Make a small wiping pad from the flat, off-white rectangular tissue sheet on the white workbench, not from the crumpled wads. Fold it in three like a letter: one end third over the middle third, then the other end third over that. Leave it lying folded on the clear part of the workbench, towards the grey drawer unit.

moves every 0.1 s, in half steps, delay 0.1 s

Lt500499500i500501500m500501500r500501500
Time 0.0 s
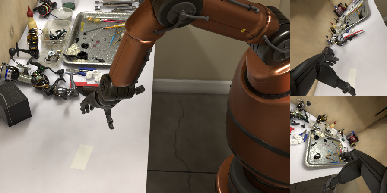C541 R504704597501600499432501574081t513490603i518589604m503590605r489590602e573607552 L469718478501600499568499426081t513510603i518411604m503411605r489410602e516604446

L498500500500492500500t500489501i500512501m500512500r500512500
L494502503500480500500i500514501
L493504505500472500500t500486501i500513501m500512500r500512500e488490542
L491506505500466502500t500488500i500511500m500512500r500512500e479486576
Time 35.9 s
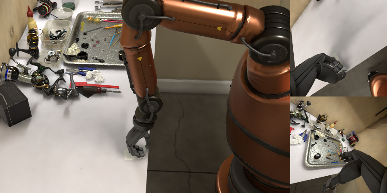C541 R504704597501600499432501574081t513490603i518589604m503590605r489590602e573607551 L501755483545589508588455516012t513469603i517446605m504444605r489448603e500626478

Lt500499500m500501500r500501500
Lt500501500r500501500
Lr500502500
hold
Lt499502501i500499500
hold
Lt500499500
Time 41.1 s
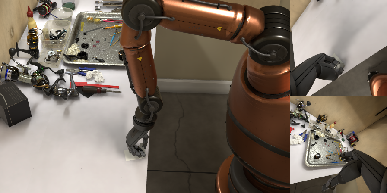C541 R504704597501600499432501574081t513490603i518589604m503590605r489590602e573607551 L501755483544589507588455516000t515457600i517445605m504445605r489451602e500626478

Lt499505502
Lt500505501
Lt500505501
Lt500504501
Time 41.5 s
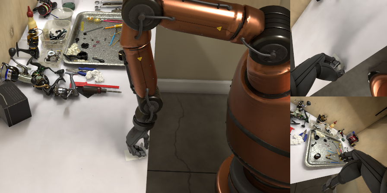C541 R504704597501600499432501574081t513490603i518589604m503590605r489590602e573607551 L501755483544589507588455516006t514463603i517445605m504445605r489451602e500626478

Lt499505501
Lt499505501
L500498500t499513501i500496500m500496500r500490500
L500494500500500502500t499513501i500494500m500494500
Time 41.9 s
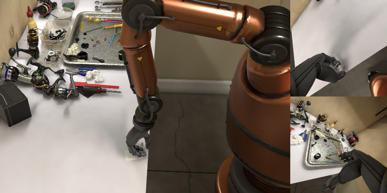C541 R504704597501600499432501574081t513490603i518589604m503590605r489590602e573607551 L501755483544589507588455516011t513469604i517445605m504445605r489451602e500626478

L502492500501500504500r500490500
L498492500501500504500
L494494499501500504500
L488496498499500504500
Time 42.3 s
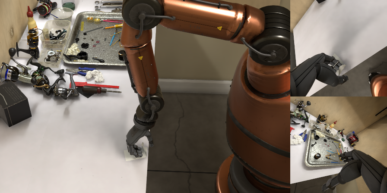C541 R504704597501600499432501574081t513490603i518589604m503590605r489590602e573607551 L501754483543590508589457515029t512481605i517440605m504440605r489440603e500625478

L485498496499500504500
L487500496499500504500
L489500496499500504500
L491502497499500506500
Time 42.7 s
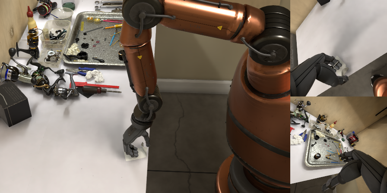C541 R504704597501600499432501574081t513490603i518589604m503590605r489590602e573607551 L498753482540591507590460516030t512482605i517439605m504439605r489439603e500624478

L494504499
L498504500500500502500
L500504500
hold
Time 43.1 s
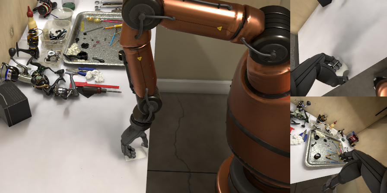C541 R504704597501600499432501574081t513490603i518589604m503590605r489590602e573607551 L496754482537593507591462516030t512482605i517439605m504439605r489439603e500625478

hold
hold
Lt501486500
Lt502482498
Lt503481497
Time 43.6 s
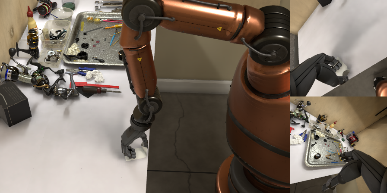C541 R504704597501600499432501574081t513490603i518589604m503590605r489590602e573607551 L496755482537593507591462516028t513480605i517439605m504439605r489439603e500626477

Lt502487497
hold
hold
hold
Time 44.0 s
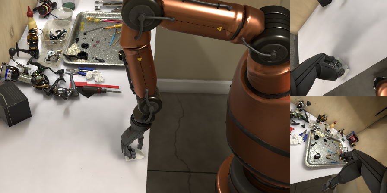C541 R504704597501600499432501574081t513490603i518589604m503590605r489590602e573607551 L496754482537593507591462516009t515460602i517439605m504439605r489439603e500626477

hold
hold
hold
L498492500499500504500t497518502i500505500m500505500r500505500
L498482498497500509500
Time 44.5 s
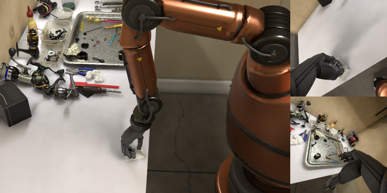C541 R504704597501600499432501574081t513490603i518589604m503590605r489590602e573607551 L496754482537593507591463516008t515460602i517439605m504439605r489439603e500626477

L500476500496500515500t498515502
L502476502497500521500
L509478503497500523500
L517484504497500523500
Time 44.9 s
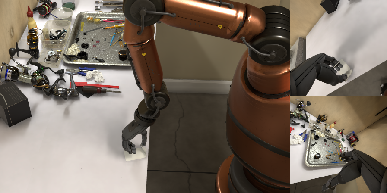C541 R504704597501600499432501574081t513490603i518589604m503590605r489590602e573607551 L496750482525597504595475517020t513477604i517444605m504444605r489444603e500623479

L523492505497500519500
L525498506496500515500
L521504505498500510500
L517508504499500506500
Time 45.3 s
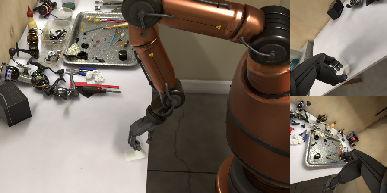C541 R504704597501600499432501574081t513490603i518589604m503590605r489590602e573607551 L500748483512599502598488517020t513477604i517444605m504444605r489444603e500625481

hold
L504502501500500502500
hold
hold
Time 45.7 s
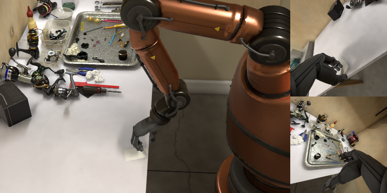C541 R504704597501600499432501574081t513490603i518589604m503590605r489590602e573607551 L502749483510600502598490517020t513477604i517444605m504444605r489444603e499629482

L498496498500528500500t500507500i500494500m500493500r500493500
L496494499500556500500t500512500i500489500m500489500r500488500
L497494496500572500500m500490500r500491500
L495494495500582502500r500494499
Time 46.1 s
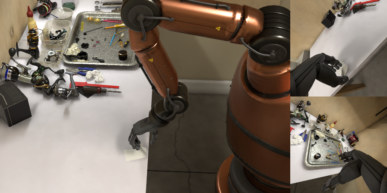C541 R504704597501600499432501574081t513490603i518589604m503590605r489590602e573607552 L501749483510600499599490490035t513484604i517437605m504437605r489436603e499628480

L495494495503592504500
L497494496503598504500
L497496496505604505500
L495498495507610505500e502498473
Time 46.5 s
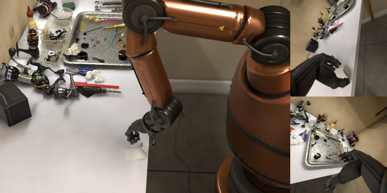C541 R504704597501600499432501574081t513490603i518589604m503590605r489590602e573607552 L500748482505600495570493429043t513489604i517433605m504433605r489432602e500626473

L495500493507610503500e498506500
L495500495508608501500e495514521
L495502497510610498500
L495504495510612497500
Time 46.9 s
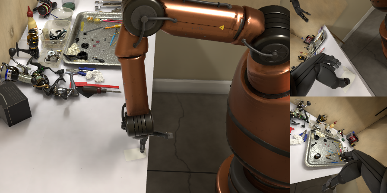C541 R504704597501600499432501574081t513490603i518589604m503590605r489590602e573607551 L499748481500600500496500400043t513489604i517433605m504433605r489432602e499627472

L495506495509608495500
L495506495511602492500e496552567
L495508495510596488500
L493510497508590487500
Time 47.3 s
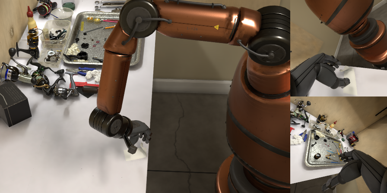C541 R504704597501600499432501574081t513490603i518589604m503590605r489590602e573607551 L498749480506600506426509433043t513489604i517433605m504433605r489432602e498636483

L493510497506578487500
L496512499504566485500
L498508500502540490500e507538531
hold
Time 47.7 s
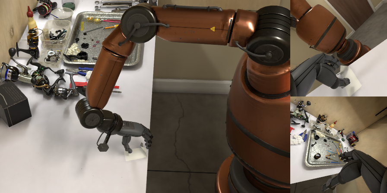C541 R504704597501600499432501574081t513490603i518589604m503590605r489590602e573607551 L497751479520598504404520481043t513489604i517433605m504433605r489432602e499647493

L500500500500502500500
hold
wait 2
L500498500
hold
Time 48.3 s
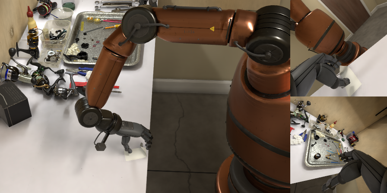C541 R504704597501600499432501574081t513490603i518589604m503590605r489590602e573607551 L497752479521598504404521484043t513489604i517433605m504433605r489432602e499649495

L500504498500500490500
L497508496503498479500
L497506496504498483500e502544488
hold
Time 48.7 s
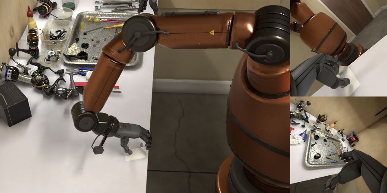C541 R504704597501600499432501574081t513490603i518589604m503590605r489590602e573607551 L496752479530595505406530483043t513489604i517433605m504433605r489432602e499654493

hold
hold
hold
L500504498500502498500
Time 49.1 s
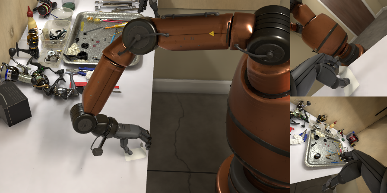C541 R504704597501600499432501574081t513490603i518589604m503590605r489590602e573607551 L497752479531595505406531483043t513489604i517433605m504433605r489432602e500657493

L502506500
L502508500
L502506500
L500504500
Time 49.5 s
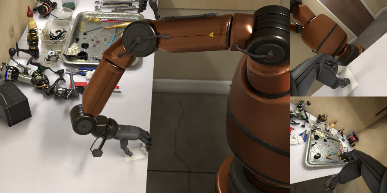C541 R504704597501600499432501574081t513490603i518589604m503590605r489590602e573607551 L497754478532595505407532484043t513489604i517433605m504433605r489432602e500658493

L500504500
L502498500
L502498500
hold
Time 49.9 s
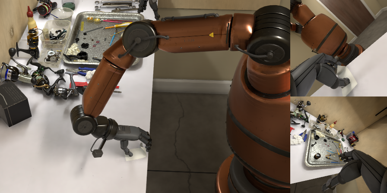C541 R504704597501600499432501574081t513490603i518589604m503590605r489590602e573607551 L497754479531595505407532484043t513488604i517433605m504433605r489432602e500659493

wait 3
L500500500
hold
hold
Li501507501m500508501r500508501
Li502506501m499507501r498508501
L500500500i502506501m499508501r499508501
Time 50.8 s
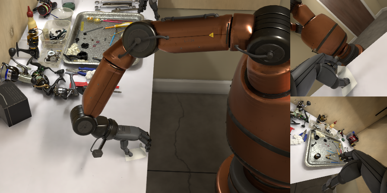C541 R504704597501600499432501574081t513490603i518589604m503590605r489590602e573607551 L497754478531595505407532484039t513488604i518436606m504437606r489436602e500659493

Li500507500m500509499r500509499
Li500507500m500509499r501510499
Li499508499m501510498r501510498
Li499509499m500509498r501509498
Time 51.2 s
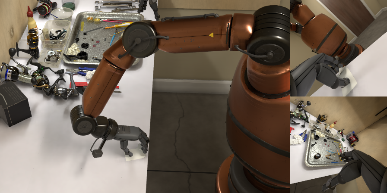C541 R504704597501600499432501574081t513490603i518589604m503590605r489590602e573607551 L497754479531595505407532484030t513488604i519445606m503447605r489447602e500659493

Li499509498m501509497r501509498
Li499509498m500506498
Li500507498
hold
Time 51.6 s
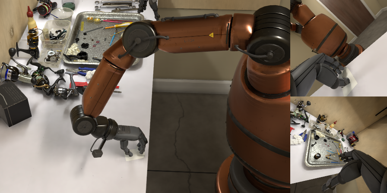C541 R504704597501600499432501574081t513490603i518589604m503590605r489590602e573607551 L497754479531595505407532484019t513488604i517455604m504457603r490457600e500659493

hold
hold
L504504501496500515500
L506506501492500528500
L507506503489500532500
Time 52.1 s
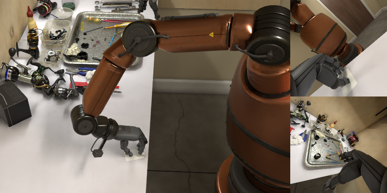C541 R504704597501600499432501574081t513490603i518589604m503590605r489590602e573607551 L497755479528596504405528484017t513487604i518458603m503458602r490458600e500657494

L507506503488500530500
L504506501490502524500
L502504500491502518500
L502502500494500513500
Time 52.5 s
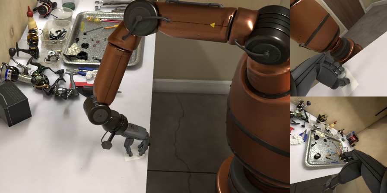C541 R504704597501600499432501574081t513490603i518589604m503590605r489590602e573607551 L497756479506600496402506483018t513488604i518458603m503458602r490458600e501647501

L502502500497500509500
hold
L500498502500500502500
hold
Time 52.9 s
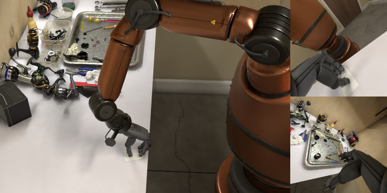C541 R504704597501600499432501574081t513490603i518589604m503590605r489590602e573607551 L497757479499600493401498483018t513488604i518458603m503458602r490458600e502645504

hold
hold
L502500498500500502500
L502502500498500514500
L504502501494502529500
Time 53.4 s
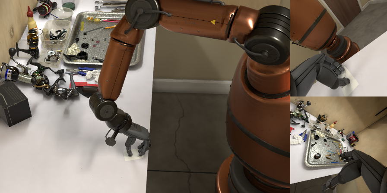C541 R504704597501600499432501574081t513490603i518589604m503590605r489590602e573607551 L497757479498600493402497483018t513488604i518458603m503458602r490458600e502644504

L506500501493502535500
L506502501493502535500
L504502499493502535500
L504502499495502535500
